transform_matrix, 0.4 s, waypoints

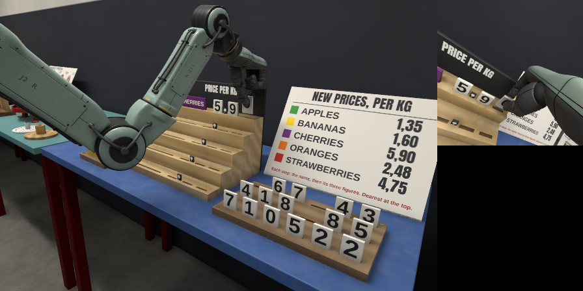R 750 1 238, 23 4 -97, 96 15 23, 0, tips 19 46 149, 22 67 151, 8 53 82, -13 49 72. Base. Camera 189 -632 369, 56 77 -31, 81 -58 2
matrix: -0.155 0.961 0.228 0.750 0.988 0.149 0.042 0.001 0.007 0.232 -0.973 0.238; gripper: 0.000; thumb: 0.019 0.046 0.149; index: 0.022 0.067 0.151; middle: 0.008 0.053 0.082; ring: -0.013 0.049 0.072
base: 0.000 0.000 0.000

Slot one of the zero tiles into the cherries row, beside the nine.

matrix: -0.156 0.963 0.221 0.751 0.988 0.150 0.044 0.000 0.009 0.225 -0.974 0.233; thumb: 0.020 0.053 0.148; index: 0.023 0.062 0.149
